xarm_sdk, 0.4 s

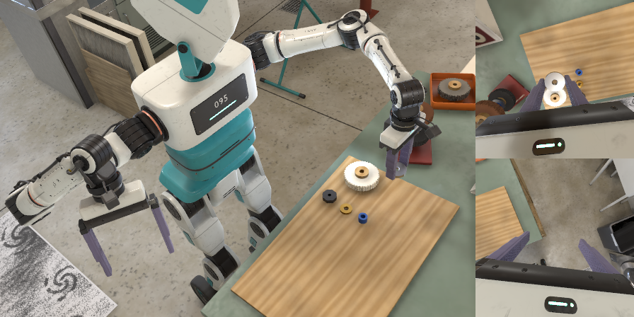R 368 -443 340, 31 -14 -94, -42 -91 0, 128. L 571 232 177, 0 0 -100, 0 -100 0, 51. Camera 982 -548 1166, -57 39 -72, 68 72 -15
right.set_servo_cartesian([367.5, -442.7, 339.6, -179.9, -20.0, -24.8])
right.set_gripper_position(850)
left.set_servo_cartesian([570.7, 231.8, 177.1, 179.9, -0.3, -0.1])
left.set_gripper_position(339)

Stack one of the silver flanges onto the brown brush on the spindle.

right.set_servo_cartesian([367.4, -442.8, 339.8, -180.0, -20.0, -24.8])
left.set_servo_cartesian([543.2, 295.8, 230.3, 180.1, 0.3, 0.0])
left.set_gripper_position(301)
